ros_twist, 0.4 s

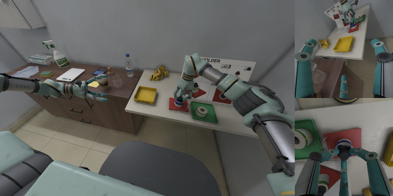R 601 -82 82, 0 0 -100, 57 82 0, 32, tips 0 -23 147, 21 12 147, -21 12 147. L 464 372 161, 50 -81 -30, -85 -53 1, 142, tips 0 82 147, 71 -41 147, -71 -41 147. Base. Camera 104 22 546, 67 17 -72, 25 -97 0

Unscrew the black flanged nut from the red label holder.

right_twist: {linear: {x: -0.002, y: 0.000, z: -0.004}, angular: {x: 0.00, y: 0.00, z: 0.00}}
right_gripper: {position: 0.009}
right_thumb: {thumb_x: 0.000, thumb_y: 0.042, thumb_z: -0.023}
right_index: {index_x: -0.051, index_y: -0.028, index_z: -0.032}
right_middle: {middle_x: 0.049, middle_y: -0.029, middle_z: -0.033}
left_twist: {linear: {x: 0.000, y: 0.000, z: 0.000}, angular: {x: 0.00, y: 0.00, z: 0.00}}
left_gripper: {position: 0.142}
left_thumb: {thumb_x: 0.000, thumb_y: 0.000, thumb_z: 0.000}
left_index: {index_x: 0.000, index_y: 0.000, index_z: 0.000}
left_middle: {middle_x: 0.000, middle_y: 0.000, middle_z: 0.000}
cmd_vel: {linear: {x: 0.000, y: 0.000}, angular: {z: 0.000}}
